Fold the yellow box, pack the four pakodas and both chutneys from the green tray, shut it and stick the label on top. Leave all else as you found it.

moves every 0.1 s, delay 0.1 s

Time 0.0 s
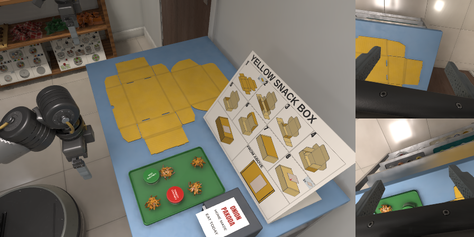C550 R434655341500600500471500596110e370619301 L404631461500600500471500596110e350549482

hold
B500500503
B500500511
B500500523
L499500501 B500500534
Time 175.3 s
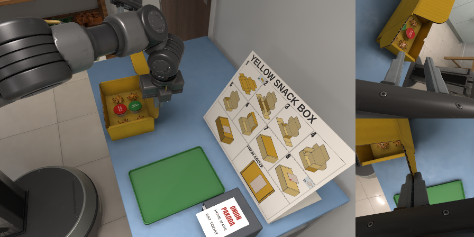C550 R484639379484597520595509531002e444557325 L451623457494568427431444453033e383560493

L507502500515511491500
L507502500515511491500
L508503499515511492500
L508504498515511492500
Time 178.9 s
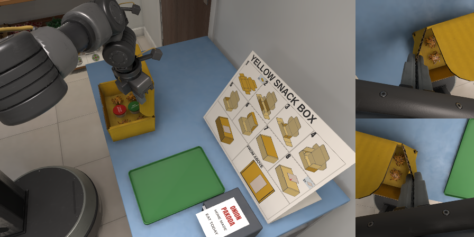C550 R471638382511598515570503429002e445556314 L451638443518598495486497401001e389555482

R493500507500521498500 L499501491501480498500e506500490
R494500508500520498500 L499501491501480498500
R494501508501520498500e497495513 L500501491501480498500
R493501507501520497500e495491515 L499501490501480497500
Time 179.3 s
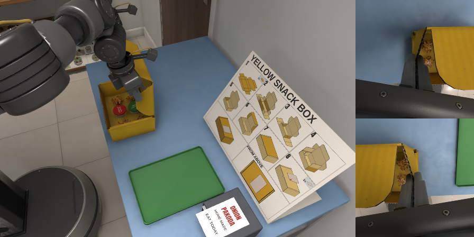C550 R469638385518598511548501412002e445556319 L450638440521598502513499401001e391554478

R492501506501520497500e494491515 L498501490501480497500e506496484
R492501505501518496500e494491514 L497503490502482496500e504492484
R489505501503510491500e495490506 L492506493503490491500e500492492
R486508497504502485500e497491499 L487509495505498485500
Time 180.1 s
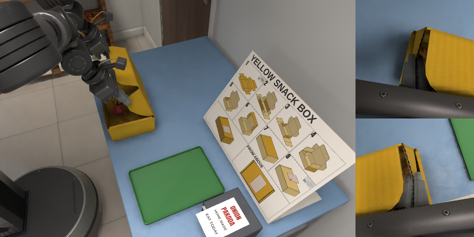C550 R460643385548586515528501404002e442551324 L444643434547587517535499406001e394552472

R487515494504497481500e492503540 L486516498508504482500e516504464
R488514495504497482500e485501551 L486515498507503483500e518501449
R492509497502498489500e486499540 L491510498504502489500e512500459
L496505499
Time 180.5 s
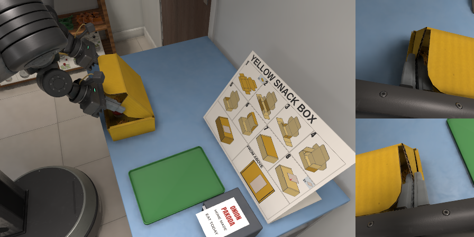C550 R455649383567571523532500405002e439553338 L438648433567571522531500405001e399553460

R501500500500500500500
L501501500500500500500
hold
hold
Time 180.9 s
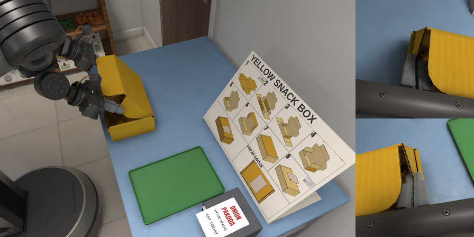C550 R455649382568569523532500405002e437553343 L438649433568570522531501405001e401553455

R500500500500500500520
hold
hold
R497498500500499500500
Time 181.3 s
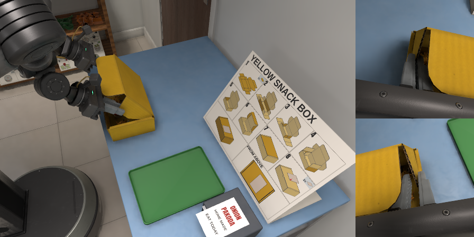C550 R455649382568569523533500405020e437553342 L438649433568570522531501405001e401553455

R485484496e482473513
R473471492e470456518
R469466494499496502500e472455503
R473473499497491505500e488469479
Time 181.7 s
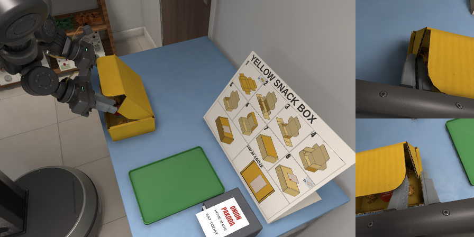C550 R449642380568569524534500406022e431544346 L438649433568569522530501405001e401553454

R481480501496486507500
R486486502495484508500
R488489505495482509500e519505442
R489490508495482509500
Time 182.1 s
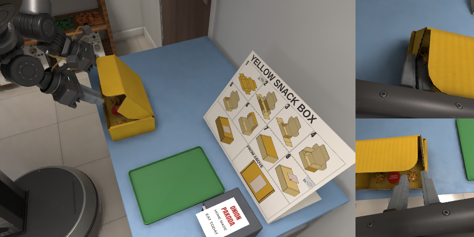C550 R441634381556576531550498414022e430535334 L438649433568569523531501405001e401553454

R491490511496482509500
R494490514496482508500
R501489525495481507500
R508489535494481505500
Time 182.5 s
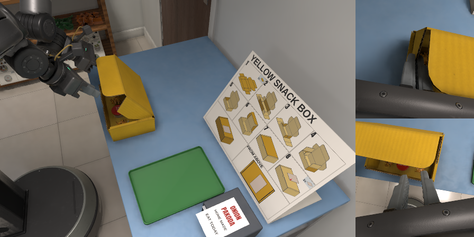C550 R438630385539584538570500429022e436539316 L438649433568569523531501405001e401553455

R514490543494481505500
R517492544495482505500e503507517
R515497537496485504500e502507519
R511502528497488502500
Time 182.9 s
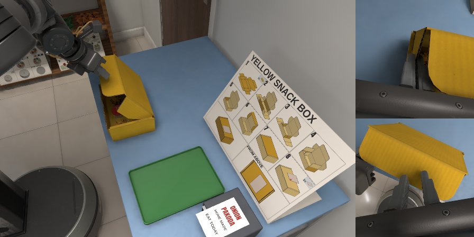C550 R443627402523589539586500448022e438542317 L438649433568570522530501405001e401553455

R505512516499492501500 L500501500
R501517506501497500500
R499514500
hold
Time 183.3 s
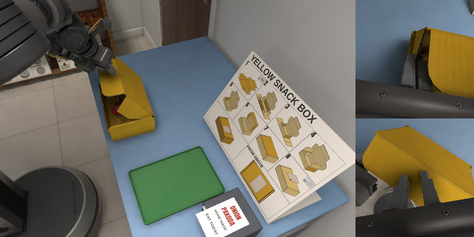C550 R444631407518590539590501456022e440546323 L438649433568569522530501405001e401553455

R500501500
hold
hold
hold
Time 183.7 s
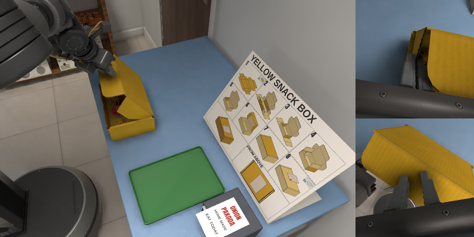C550 R444632407519590539590501456022e440547323 L438649433568569523530501405001e401553454

hold
R501501501
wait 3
L500501500499500500520
R500501501501500499500 L499500500499499500500e499494494
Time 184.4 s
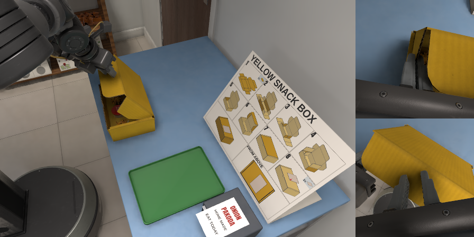C550 R445632407519590539590501456022e440548323 L438649433568569523530501405001e401553454

R500502501 Le498490489
L496497499500499500500
L484485494500499500500
L471472491499500500500
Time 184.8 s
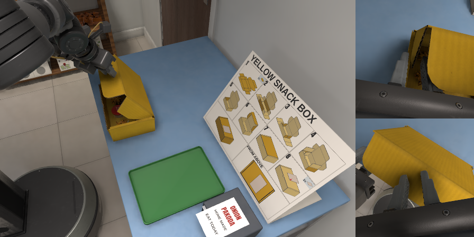C550 R445632407519589540590500456022e440548323 L437648433568569523532501405021e400551451

L470471496496502502500
R499501500501500500500 L477482505491504504500e481485548
R499502501 L487495516487506506500
R499503502 L494503523484508507500
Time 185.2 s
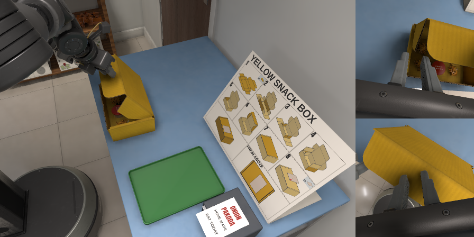C550 R444632407520589541590500456022e441548323 L427639432567573516529494404021e395541453

R498503501500499500500 L497506525482509507500
L497505525481509506500
R497502499501500500500 L498505523481509506500
R498502499 L500506520482510506500
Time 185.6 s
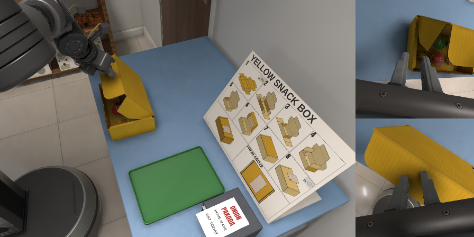C550 R444633407520589541590500456022e441548322 L425641442559580487518471406021e370559505

R498503498501500500500 L505507516482511503500
R497503498 L510507512483513500500
R496504498501500499500 L515508508484514496500
R496504499 L520508505484514494500
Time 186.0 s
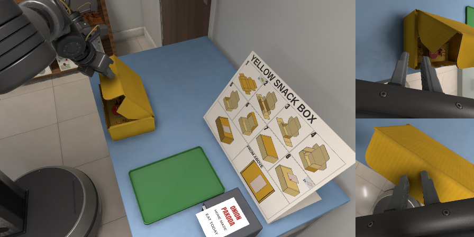C550 R443634407520588542590500456022e441549322 L427644447554576464506454412021e355573518

R497504499501500500500 L522509502485514493500
R496505499501500500500 L523509501485514493500
R496505499 L523509502485514492500
R496505499501500500500 L523509503485514492500
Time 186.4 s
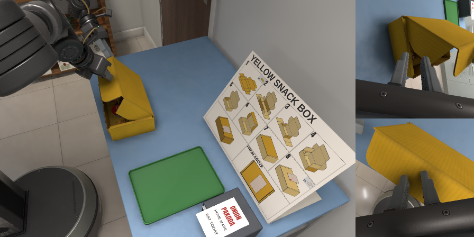C550 R441635406521587544590500456022e442550322 L436647448551562440486437424021e349585522

R497504499501500500500 L522509503485514493500
R496505499502500500500 L522509502485514493500
R496505498 L523508501485514493500
R496505498501500500500 L523508502486514493500
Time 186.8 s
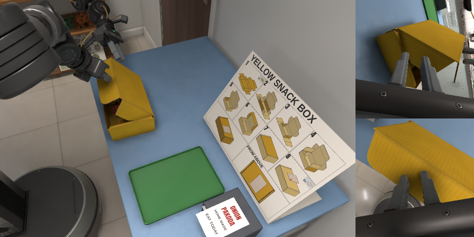C550 R440637406522587545590500456022e442551321 L444651449542543420466426442021e354595520

R496504498501500499500 L522508502486514493500
R496505498 L521509502485514493500
R495505499501500500500 L521508501485514494500
R496504499501500500500 L519507502486513494500
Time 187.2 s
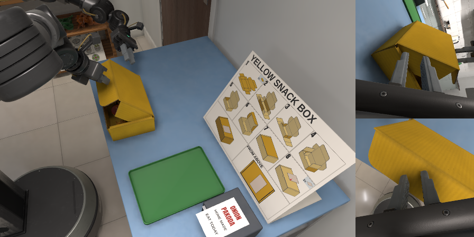C550 R438638405523586546590500456022e443552321 L453654450528522407449421466021e366606512

R497503499 L513504501491509496500
L505502500496504498500
hold
hold
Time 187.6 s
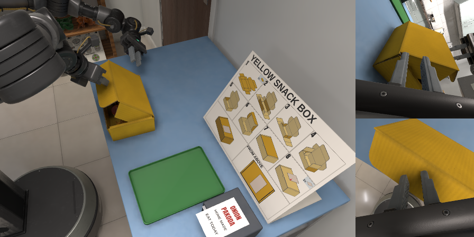C550 R437639405523585547590500456022e443553321 L457655451519511402442421480021e377616501

hold
hold
hold
R497503499500500500478 L500500501500500500540
R495506498 L500500501500500500540
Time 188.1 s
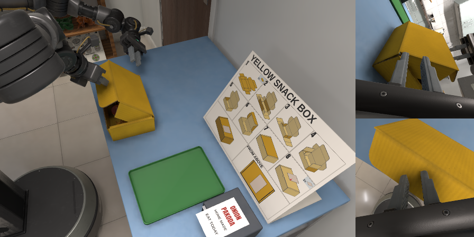C550 R437639405523585547590500456022e443553321 L457655451519511402442421480021e376616501

R493509498501499500500 L500500501500500500540
R493509498 L500500497500500500540
R495506499 L505500482500500500538
R498503499 L510501464
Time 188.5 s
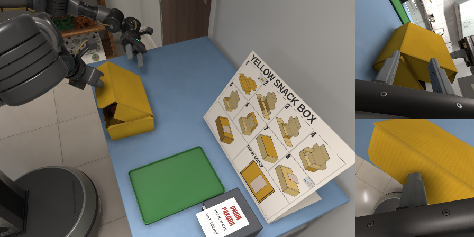C550 R435642404522585548590500457000e444555321 L457655451519511402442421480056e377616501

L514502453
L514503453
L513502457500499500500
L508502463
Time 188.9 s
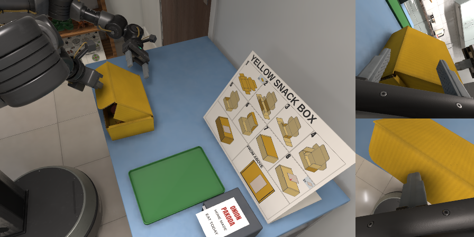C550 R435643404522585548590501457000e444555322 L463656433519511402442421480079e383618494

L499504475500499499500
R499501500 L492507488500500498500
R497506500501500499500 L492507497501500497500
R495512499503500498500 L495505499502500495500
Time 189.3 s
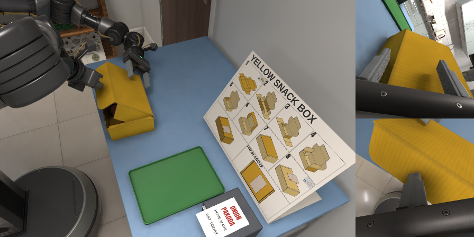C550 R435643404522585548590501457000e444555322 L463657424520511403441422480079e383619493

R496517499505500498500e505516500 L498503499502500495500
R498518499506500497500 L498502499502500494500
R501516500506500497500 L499501499502500495500
R502513501506500497500 L499501500501500496500
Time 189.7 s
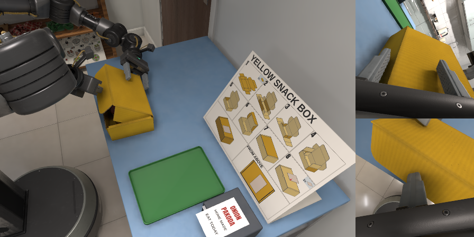C550 R433648404525581553590500457000e446561322 L461659424520512403436426478079e382619494

R504511501506500497500 L499501500501500497500
R504510501506500497500 L498501499501500497500
R505510501506500497500 L498502499501500496500
R505509500505501497500 L498502499501501496500
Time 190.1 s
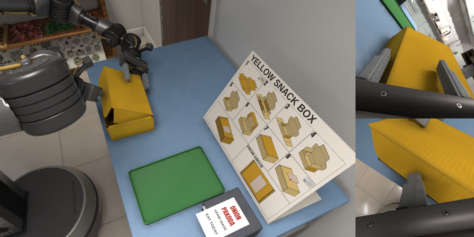C550 R434652404528575559591500457000e448569318 L461659424522513403432430476080e381619495

R504510500503501498500 L498502499502501496500
R503511500502501499500 L497503499502501496500
R502512500 L497503499502500496500
R501512499 L497504499502500495500
